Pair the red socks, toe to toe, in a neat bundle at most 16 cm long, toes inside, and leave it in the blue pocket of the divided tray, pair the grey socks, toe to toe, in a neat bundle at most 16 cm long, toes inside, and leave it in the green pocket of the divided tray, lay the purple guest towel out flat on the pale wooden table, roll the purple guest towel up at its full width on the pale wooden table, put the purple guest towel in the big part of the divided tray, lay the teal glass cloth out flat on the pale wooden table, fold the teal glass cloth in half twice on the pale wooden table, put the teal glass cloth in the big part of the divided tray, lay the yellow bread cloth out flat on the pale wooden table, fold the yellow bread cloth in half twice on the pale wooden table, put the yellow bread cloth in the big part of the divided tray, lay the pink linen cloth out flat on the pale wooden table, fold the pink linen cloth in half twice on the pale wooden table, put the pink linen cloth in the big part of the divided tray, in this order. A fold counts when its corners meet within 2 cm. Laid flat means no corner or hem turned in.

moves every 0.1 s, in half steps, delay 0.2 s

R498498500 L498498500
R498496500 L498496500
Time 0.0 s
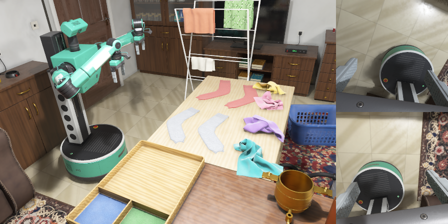C530 R410657639500600500471500404110e346643585 L435654760500600500470500404110e423640843

R498488500e502492502 L498488500e502492498
R498478500e502480502 L498478500e502482498
R496468501e502470500 L496468501e502470500
R496460501e502462500 L496462501e502462500
R498452500e502454502 L498454500e502454500
R498446502e505450503 L498446500e502450498
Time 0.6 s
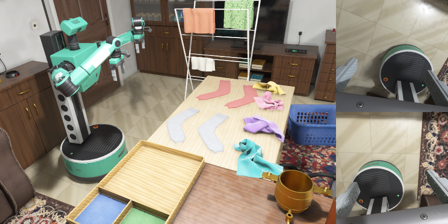C530 R410652639500600500471500404110e346637585 L435649760500600500470500404110e423634843

R498438502e505448505 L498436500e501448496
R498446500e505456503 L498446500e503456495
R498454500e502458502 L498454500e502460498
R498460500e502462500 L498460500e502462498
R498460500e502462500 L498460500e502462500
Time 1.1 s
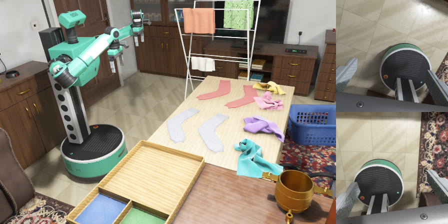C530 R410639639500600500471500404110e347624585 L435636760500600500471500404110e423621842

R498454500e502458502 L498454500e502458498
R498458500e502460502 L498458500e502460498
R496460501e502462502 L496460501e502464498
R498460500e502464502 L498460500e502464498
R498464500e502468502 L498466502e502468500
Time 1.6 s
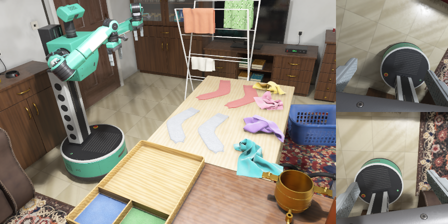C530 R410628639500600500471500404110e347613585 L435625760500600500470500404110e423611842

R498462500e504466501 L498462500e502466500
R498460500e502462500 L498460500e502462500
R498456500e502458502 L496454501e502458498
R496458501e502460502 L496458501e502460498
R497460503e502462502 L498460500e502462498
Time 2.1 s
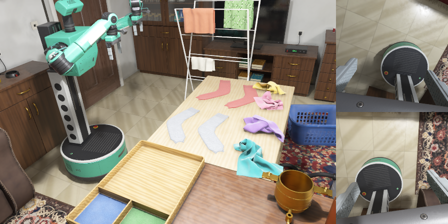C530 R410618639500600500471500404110e347603585 L436615760500600500470500404110e423600842

R498460502e502462502 L498460500e502462498
R498462500e502464502 L498462500e502464498
R498464500e502466502 L498464500e502466500
R496462501e502466502 L496462501e503464497
R498456500e504460501 L496456501e502462498
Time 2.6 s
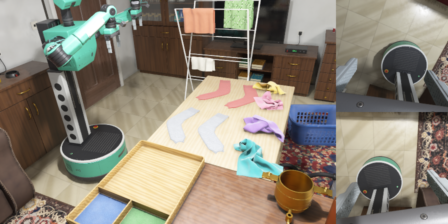C530 R410608639500600500471500404110e347594585 L436605760500600500470500404110e423591842

R498458500e502460502 L498458500e502462498
R498462500e502466502 L498464502e502466498
R496466501e502468502 L498466502e502468498
R498468500e502470500 L498468500e502468500
R498476500e502472498 L496476501e502472502
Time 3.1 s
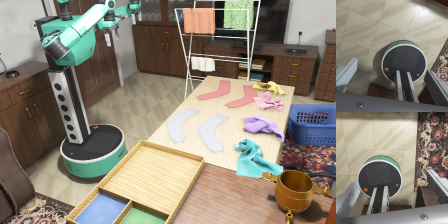C530 R410598639500600500471500404110e347584585 L436595760500600500470500404110e423581842

R498486500e502484500 L496486501e502484500
hold
hold
hold
hold
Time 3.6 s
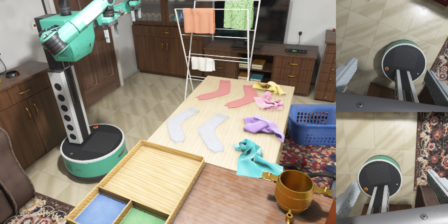C530 R410595639500600500471500404110e346580585 L435592761500600500470500404110e423577843

R496498501500500498500 L498498500500500498500
R502496500498500490500e491488498 L504498499498500490500e493490508
R510496498494500483500e480476494 L509498496494500483500e485478515
R513496495493500477500e474472493 L513496495493500477500e480474521
R513498495493500475500e474476493 L513498495493500475500e481476518
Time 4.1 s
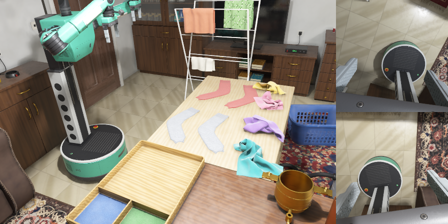C530 R411595639504600499471501404110e344578584 L437592760504600499471500404110e422575845

R515498495493500475500e478488494 L515498495493500475500e485488515
R518496496493500477500 L515496495493500477500e490498512
R518496496493500477500 L516496497493500477500e494504511
R516496497493500477500 L516494497491500477500e494504511
R514496497493500477500 L514496497491500477500
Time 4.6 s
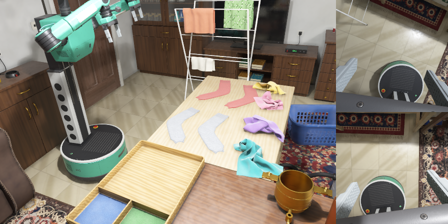C530 R415594638525597492471500404110e338575582 L441592759525597493471500404110e418572849

R513496495493500477500 L514496497493500477500
R513494495493500475500 L514494497493500477500
R513496495493500477500 L511496496493500477500
L505498497
R502498500499500494500
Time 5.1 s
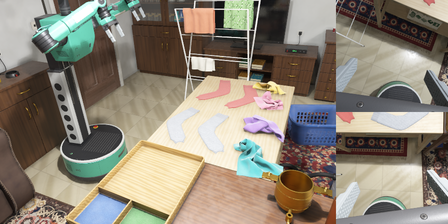C530 R419594636544589486471500404110e335576580 L445591758544589486471500404110e416574852

L500498500
hold
hold
L496498501500500498500
R494496501
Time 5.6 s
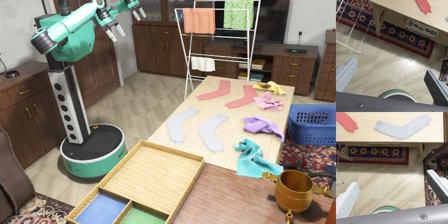C530 R420594636548586485471500404110e334577580 L446591757548587485471500404110e416574852

hold
hold
hold
B501500499
B507499495
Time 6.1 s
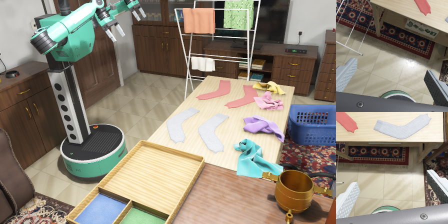C530 R420593636548586485471500404110e334577580 L446591757548586485471500404110e416574853

B518497486
B531494477
B541492469
B548490463
L499498496 B551490460
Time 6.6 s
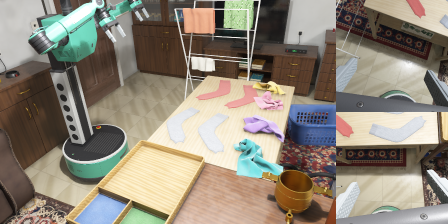C530 R424593625547586482465500406110e335577573 L457591744547586482465500406110e433574840

R492496500 B549491462
B544492466
B535493473
B524495482
B511498492
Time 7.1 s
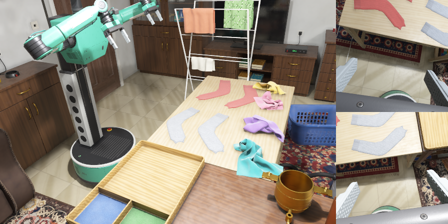C530 R429593597544586477453500412110e334576558 L478591711545586477453500412110e465574811

B506500498
B510500500
B519500500
B527500501
B535500501
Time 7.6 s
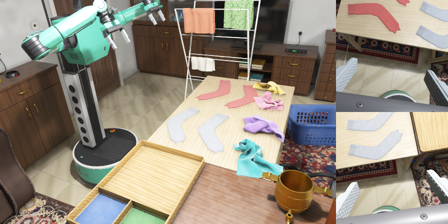C530 R431592594545586476452500412110e338576555 L481590707545586475452500412110e472574806

B542500501
B548500500
B552500500
B556500501
B558500501
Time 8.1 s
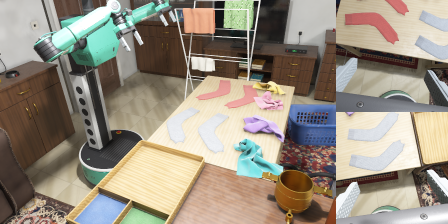C530 R452593582544586476452500412110e357577544 L502590696544586476452500412110e492574795

B560500501
B561500501
B560500501
B557500500
B555500500
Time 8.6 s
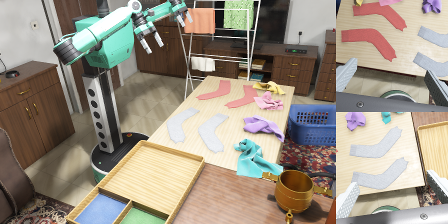C530 R480593568544587476453500412110e385577530 L530591681544586476453500412110e518574781

B550500501
B545500501
B538500500
B532500500
B524500500
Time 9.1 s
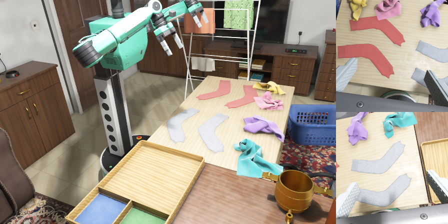C530 R503593556544587476453500412110e407576518 L552591670544586476453500412110e540574769

B516500500
hold
hold
hold
hold
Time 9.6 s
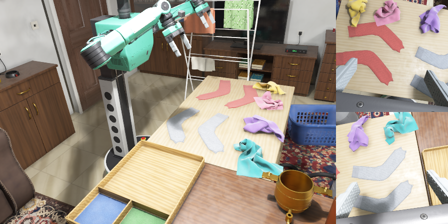C530 R509593553544586476453500412110e413576514 L558591666544586476453500412110e546574766

hold
hold
hold
hold
hold
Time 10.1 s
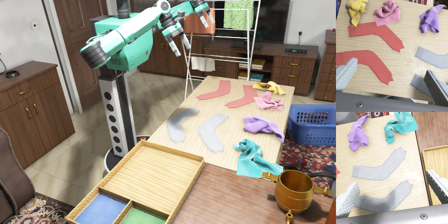C530 R509593552544587476453500412110e414577514 L558591666544586476453500412110e546574766

hold
hold
R498500500 L498502500
R498508500e502512500 L498508500e502512498
R498522502e504526499 L498522502e502524498
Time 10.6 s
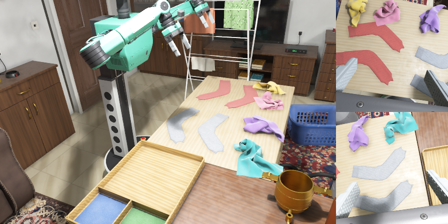C530 R509593553544586476453500412110e413577514 L558591666544586476453500412110e546574766

R498536502e502536500 L498534502e502536500
R498546502e500542500 L498546500e502544500
R498552500e500548500 L498550500e502548500
R496546501e502548500 L496546501e502546500
R496536501e502542500 L496538501e502540498
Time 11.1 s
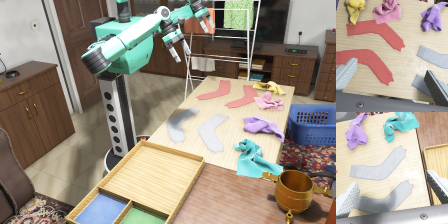C530 R509603553544586476453500412110e413586514 L558601666544586476453500412110e546583766

R496536501e502540502 L496536501e502540498
R498538500e504542501 L498538502e502544498
R498540502e504544501 L498540502e502544498
R500540502e504542501 L498540500e502542498
R498542502e502542500 L498542500e502542498
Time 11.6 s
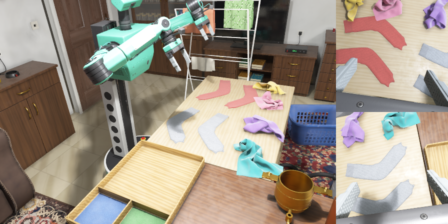C530 R508614553544586476453500412110e413597514 L557611667544586476453500412110e547594766

R498536500e502540500 L498536500e502540498
R496536501e502540500 L498536502e502540498
R498534500e502538502 L498534502e502538498
R498534500e502538502 L498534500e502538498
R498526502e505536503 L498526500e501536496
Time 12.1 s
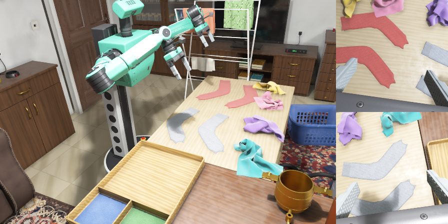C530 R508625553544586476453500412110e413607514 L558622667544586476453500412110e547604766

R498514502e504524501 L496514501e501524496
hold
hold
R496500501
hold
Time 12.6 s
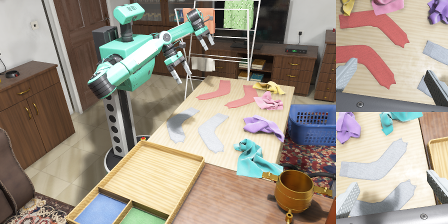C530 R509628553544586476453500412110e414611514 L557625666545586476453500412110e546609766

hold
R497500513500500502500 L499502506500500502500
R496502531504500507500 L497504513504500507500
R496502556507500513500 L495508524507500513500
R495504575510500516500 L495512532510500516500
R494506587510500520500 L493514536510500520500
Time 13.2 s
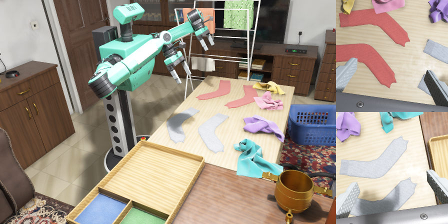C530 R508629557541588478453500412110e418610515 L557626668541588478453500412110e546609767

R493506590511500522500 L491514537511500522500
R493508591513500522500 L491512537511500522500
R493514593513500522500e566474531 L491514537512502520500
R493516593513500522500e559458536 L490514539512502520500
R493510591510500520500e557462539 L490514539513500522500
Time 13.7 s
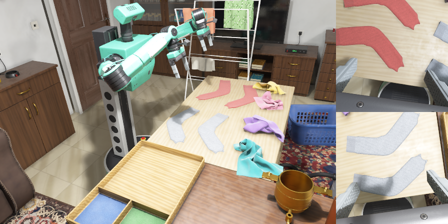C530 R507631579525596487453500412110e436604522 L556630677524596486452500412110e544612771

R493508593512500520500e564478542 L489514537511500522500
R494510595513500522500 L489514535511500522500e492502512
R497508580510500518500 L488510529510500518500e492492512
R495506562509500514500 L490504522509500512500e493488508
R493502536 L493502514506500509500e497492503
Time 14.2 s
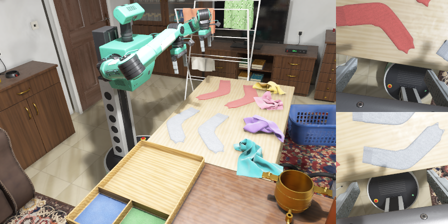C530 R507634603505600497452500412110e452597532 L554634687505600496452499412110e542613775

R495500513503500503500
hold
hold
hold
hold
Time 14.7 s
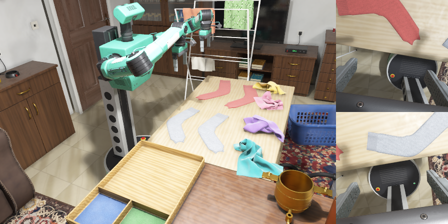C530 R506635610500600500452500412110e455597535 L553635689500600500452500412110e542612775

hold
R497500497 L494496499
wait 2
L498498498
hold
L498500498
R496508499e502516500 L496508499e501510496
R496526499e502532500 L496524499e502526498
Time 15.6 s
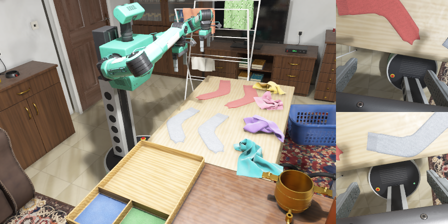C530 R506635610500600500452500412110e455597535 L553635689500600500452500412110e542612775

R498542498e502544500 L498540498e502540498
R500552500e502550498 L498550498e502546500
R498550500e502550500 L498550500e502548500
R496544501e500546500 L498542500e502546498
R496540499e500546500 L498540498e502546498
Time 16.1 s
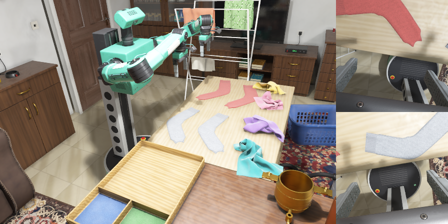C530 R506646610500600500452500412110e455608534 L553645689500600500452500412110e542621776

R496542499e500548500 L496542499e503546495
R498534498e500544500 L498534498e503542495
R498518500e500528502 L498518500e503528495
hold
hold
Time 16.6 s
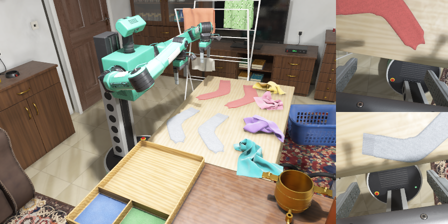C530 R506655610500600500452500412110e455618535 L553655689500600500452500412110e542632775

L496498499
hold
R498500498500500500497 L498500498500500500497
R513506503500502500500 L510504500
R533512511500506500490 L529510500500498500493
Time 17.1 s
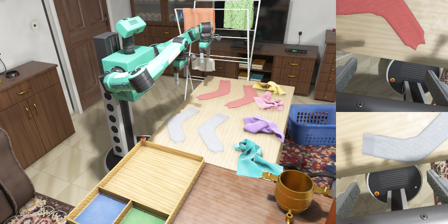C530 R506655610500600500452500412110e455618535 L553655689500600500452500412107e542632775

R562520522500510500500 L557520500500494500500
R584526527500512500494 L580528499500492500494
R595532531500512498500 L590532501500492498500
R595534531500514498493 L590534501500492498493
R588534528500514498500 L586534502502492498500e512508481
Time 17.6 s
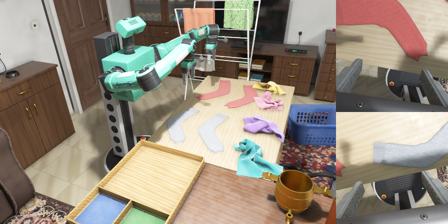C530 R523660615500600500445500416094e467620543 L569660689499600500456499410094e543635773

R585536527502514498494e551514555 L584534502502492498493e514506479
R582536528502514498500 L582534501500492498500e514508479
R578534528500516498493 L578536500500492498494
R576534529500514498500 L574538501500492498500
R575538525500514498493 L572538503500492498493
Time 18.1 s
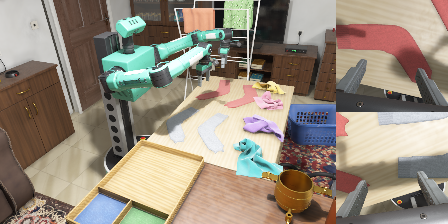C530 R546670622499600500435500424074e480624558 L591670690499600500463500407074e547637768

R572540523500514498500 L570538503500492498500
R568540520500514498494 L568538502500492498494
R561540520502514498500 L562540503500492498500
R555542517501514496493 L557540506502492498493
R550540514499516496500 L553540507502494498500
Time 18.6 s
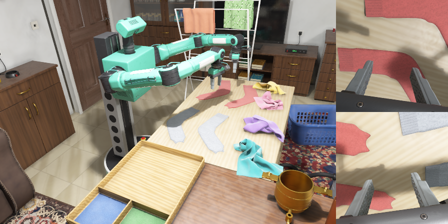C530 R564680629499600500426500433061e490630573 L609681691499600500470499405061e551641761

R545540511500516498495 L553542507500494498495e514510468
R541540510500514498500 L549544508500492498500
R539540508500512498500 L545540509500492498500
R536540507500510498500 L541540508500494498500
R536542505500508500496 L540542506500494498496
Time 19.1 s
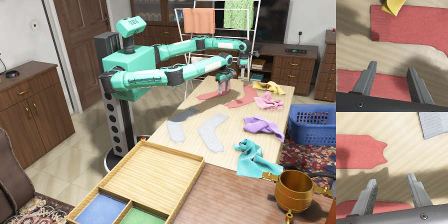C530 R577692632500600500418500443049e496637585 L623692693500600500476500403049e554644755

R532544505500508500500 L538544504500494498500
R528542504500508498500 L534544505502496500500
R524544507500508498500 L528544506502496500500
R524546507500508498497 L522544506500494498497
R518542506500506498507 L518538506
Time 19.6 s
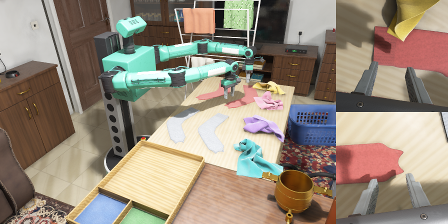C530 R586703633500600500414500450045e499645598 L633705694500600500480500402045e556649747

R509530502500504498500 L511528506500496498500
R500516498 L504514501
hold
hold
hold
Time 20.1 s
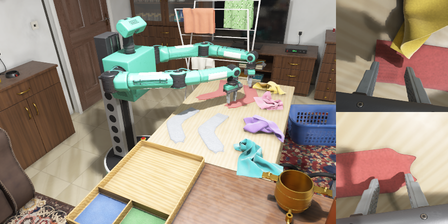C530 R589711634501600500412501453042e500650605 L636712696501600500483500401042e557653745

hold
L498496500
R496498499
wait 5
R494498499
hold
R494496499
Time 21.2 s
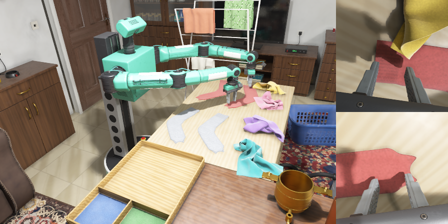C530 R589711634501600500412500452042e500650605 L636711696501600500483500401042e557652745

hold
hold
R497506497 L496502499
R499514496 L491508498
R498520498 L490514500500500502500
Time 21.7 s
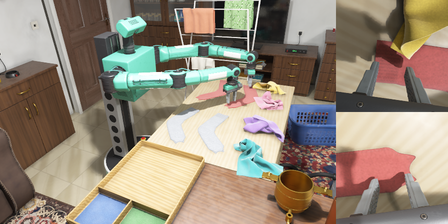C530 R589711634501600500412501453042e500650604 L636712696501600500483500401042e557653745

R498518498500500502500 L492514502
R498510498 L494508499
R496502499
hold
hold
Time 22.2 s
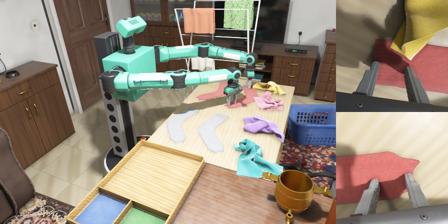C530 R589715634500600500412500453042e500653608 L635715696500600500483500401042e556654745

hold
R494500499 L496500501
R494502499 L496504501
R494504499 L498504500
R496504499 L498504498
